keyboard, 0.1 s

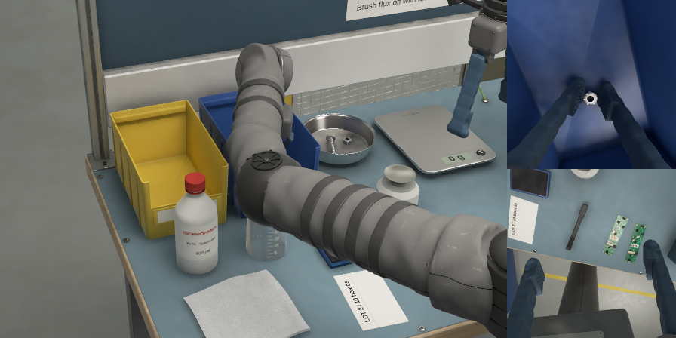R 364 654 1109, 0 100 0, 72 0 69, 124. L 34 906 1289, 2 98 19, 100 0 -9, 16. Camera 925, 1 57 82, 100 -2 0

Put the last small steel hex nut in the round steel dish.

L> r4 s1 x16
